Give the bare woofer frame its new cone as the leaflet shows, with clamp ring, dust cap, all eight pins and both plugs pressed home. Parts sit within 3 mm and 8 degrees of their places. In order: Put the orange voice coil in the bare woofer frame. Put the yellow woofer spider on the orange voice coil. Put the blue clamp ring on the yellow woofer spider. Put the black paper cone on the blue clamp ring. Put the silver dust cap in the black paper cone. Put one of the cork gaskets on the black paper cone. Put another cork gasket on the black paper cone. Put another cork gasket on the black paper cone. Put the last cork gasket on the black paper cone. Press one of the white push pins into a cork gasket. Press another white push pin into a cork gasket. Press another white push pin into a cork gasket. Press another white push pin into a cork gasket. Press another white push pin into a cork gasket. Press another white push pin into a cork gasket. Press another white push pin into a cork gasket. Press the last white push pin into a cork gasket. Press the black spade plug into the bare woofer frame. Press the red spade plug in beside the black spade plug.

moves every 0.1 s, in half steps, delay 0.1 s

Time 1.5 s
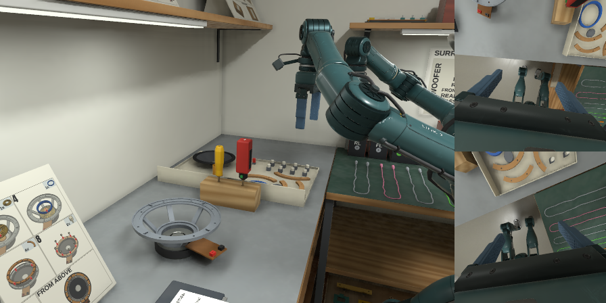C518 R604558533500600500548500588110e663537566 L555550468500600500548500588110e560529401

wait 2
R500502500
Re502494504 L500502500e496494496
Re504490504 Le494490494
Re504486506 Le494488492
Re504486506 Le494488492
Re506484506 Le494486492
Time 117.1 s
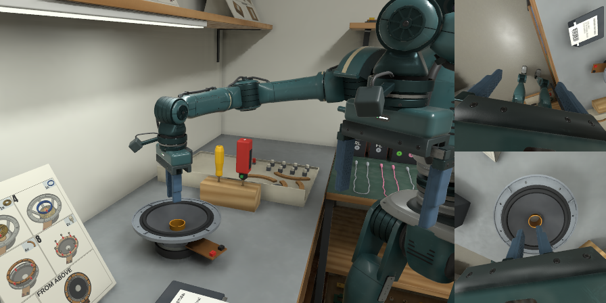C518 R473596447500600500450500587025e518539507 L553550352500600500445500583110e618511318

R523550481
R511538487500500500500
R506524492
R504514494
hold
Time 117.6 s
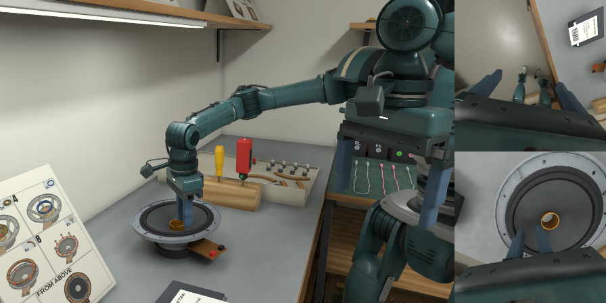C518 R479608442501600501450500587025e518544505 L553550352500600500445500583110e618511318

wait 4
R500500500
R502502498
R502502496
R502500496
R502500498
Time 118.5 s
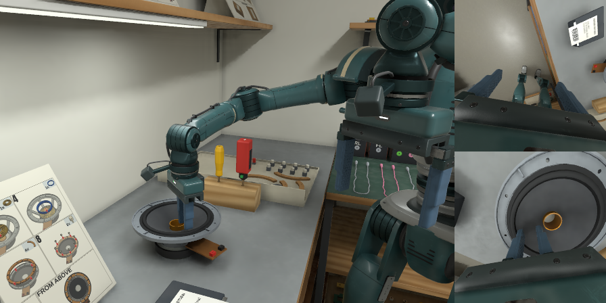C518 R480609441501600500450500587025e518545504 L553550352500600500445500583110e618511318

R502500496
R502500496
R502500498
R502500498
R502500498
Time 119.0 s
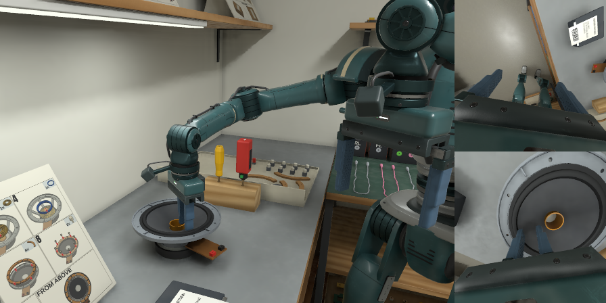C518 R480609440501600500450500587025e518545504 L553550352500600500445500583110e618511318

R502500498
R502500496
hold
R502502498
R502502498
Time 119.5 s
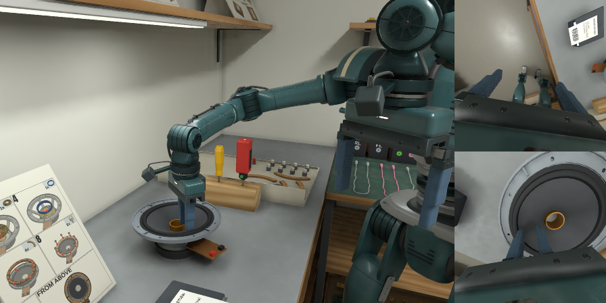C518 R480609440501600500450500587024e518545504 L553550352500600500445500583110e618511318

R500500500
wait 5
R498488502
R496476506
R489462517500496500500
R484454533500490500500
R479452555500486500500
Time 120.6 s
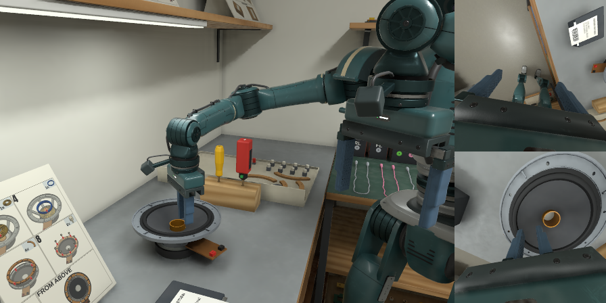C518 R479604441501600500449500586025e518543505 L553550352500600500445500583110e618511318

R478458567500484500500
R486476545
R495492514
hold
R500500500
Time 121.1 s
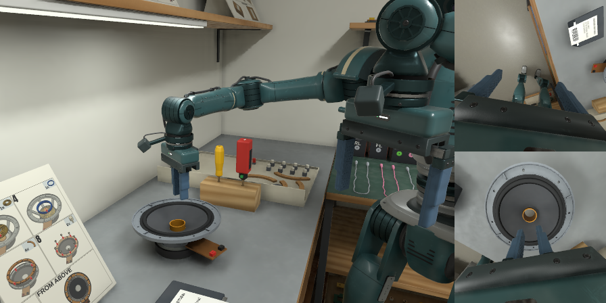C518 R475595453501600500441500581025e520539513 L553550352500600500445500583110e618511318

R498498508500498500537
R490488541500492500500
R480476575500486500500
R477472591500484500500
R479474593500482500500
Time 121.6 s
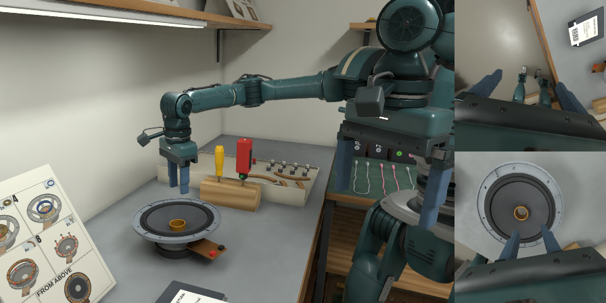C518 R473592461500600500437500577048e522537518 L553550352500600500445500583110e618511318

R481478593498482502500
R481482595498482502500
R481482599498482502500
R483482599498482502500
R485484597498482502500
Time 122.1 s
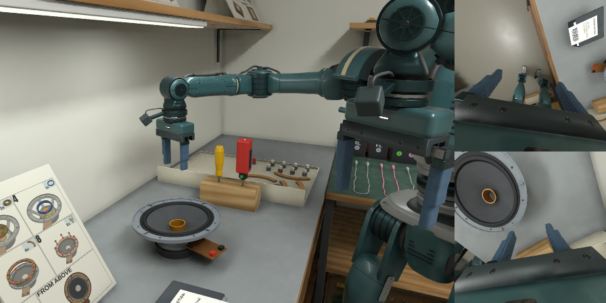C518 R467586488499600499424500565062e530532531 L553550352500600500445500583110e618511318

R489484595498484502500
R495486596498484500500
R503488598498482500500
R513490597498480502500
R523492597498480504500
